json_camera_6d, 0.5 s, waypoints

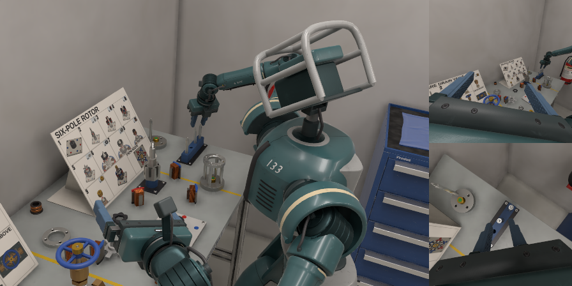R -65 -80 1795, -24 63 74, 89 -17 43, 34. L -144 115 796, -49 -41 77, 82 8 56, 110. Base. Camera 948, 9 -87 -49
{"right": {"position": [-0.065, -0.080, 1.795], "rotation": [-0.396, -0.756, 0.522, 0.886, -0.166, 0.433], "gripper": 0.034}, "left": {"position": [-0.144, 0.115, 0.796], "rotation": [0.291, -0.911, -0.293, 0.822, 0.081, 0.564], "gripper": 0.110}, "base": [0.000, 0.000, 0.000]}

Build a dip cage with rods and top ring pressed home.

{"right": {"position": [-0.077, -0.034, 1.832], "rotation": [-0.397, -0.755, 0.522, 0.886, -0.167, 0.433], "gripper": 0.026}, "left": {"position": [-0.144, 0.115, 0.796], "rotation": [0.291, -0.911, -0.293, 0.822, 0.082, 0.564], "gripper": 0.110}, "base": [0.000, 0.000, 0.000]}
